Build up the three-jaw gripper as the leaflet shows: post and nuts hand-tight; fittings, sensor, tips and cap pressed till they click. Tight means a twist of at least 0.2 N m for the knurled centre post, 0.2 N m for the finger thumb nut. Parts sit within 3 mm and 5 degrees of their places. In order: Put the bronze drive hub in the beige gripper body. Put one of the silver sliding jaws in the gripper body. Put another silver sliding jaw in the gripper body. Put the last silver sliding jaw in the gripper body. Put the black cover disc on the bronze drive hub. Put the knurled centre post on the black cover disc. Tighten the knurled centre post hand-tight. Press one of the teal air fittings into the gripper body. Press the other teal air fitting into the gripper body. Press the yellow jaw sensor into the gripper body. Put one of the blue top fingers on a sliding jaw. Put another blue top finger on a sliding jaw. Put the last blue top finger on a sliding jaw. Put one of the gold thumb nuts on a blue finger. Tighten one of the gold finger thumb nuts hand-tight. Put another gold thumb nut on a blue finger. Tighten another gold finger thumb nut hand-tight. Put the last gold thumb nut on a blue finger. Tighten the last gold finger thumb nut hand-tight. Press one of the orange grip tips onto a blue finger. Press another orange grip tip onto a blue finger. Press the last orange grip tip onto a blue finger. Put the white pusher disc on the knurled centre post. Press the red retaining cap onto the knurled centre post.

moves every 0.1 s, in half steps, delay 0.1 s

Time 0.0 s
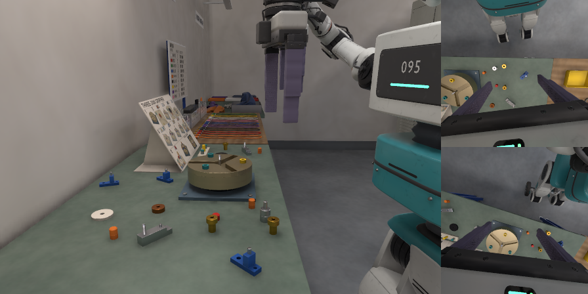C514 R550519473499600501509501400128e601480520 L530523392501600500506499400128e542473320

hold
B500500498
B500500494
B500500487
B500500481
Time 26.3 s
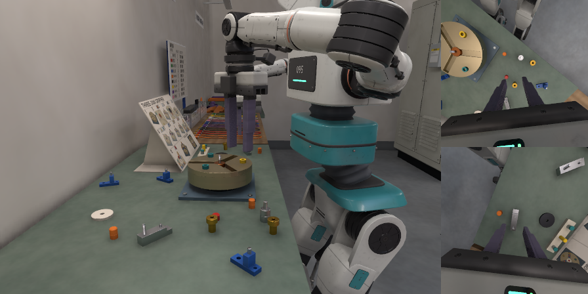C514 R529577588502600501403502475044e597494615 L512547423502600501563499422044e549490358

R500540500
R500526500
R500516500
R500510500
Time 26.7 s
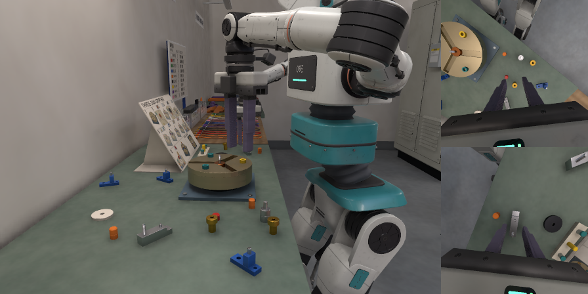C514 R529587588502600501403502475044e594494616 L512547423502600501563499422044e549490358

R500508500
hold
hold
hold
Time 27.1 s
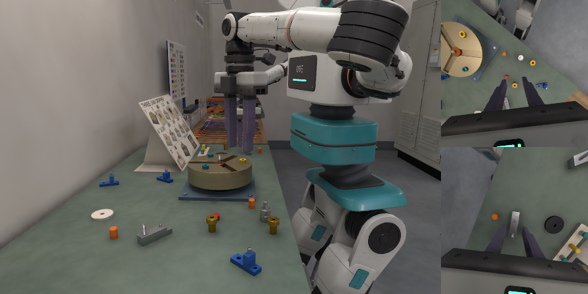C514 R529589588501600501403502475044e594494616 L512547423502600501563499422044e549490358

R502502499
R503506497
R503508497
R503508497500502500500
R502508499
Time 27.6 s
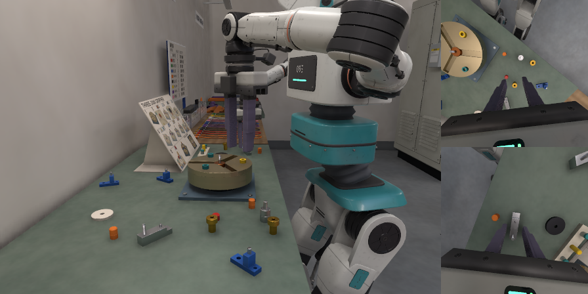C514 R530590587501600501403502476044e594494616 L512547423502600501563499422044e549490358

R502510499
R500510500
R500508500
R499506498
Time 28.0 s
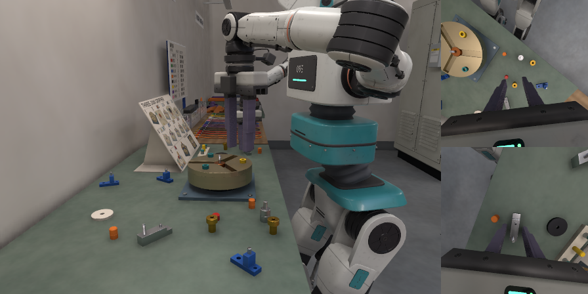C514 R530592587501600501403502476044e593494616 L512547423502600501563499422044e549490358

hold
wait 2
R501500502500500500460
R501500502500500500460
R500500500500500500460
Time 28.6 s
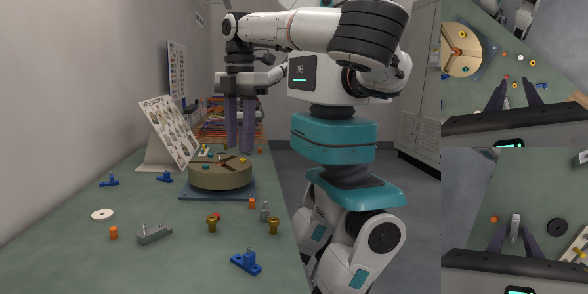C514 R530592587501600501403502476044e592494616 L512547423502600501563499422044e549490358

R500500500500500500467
hold
hold
R499496498
R497486497500502500500
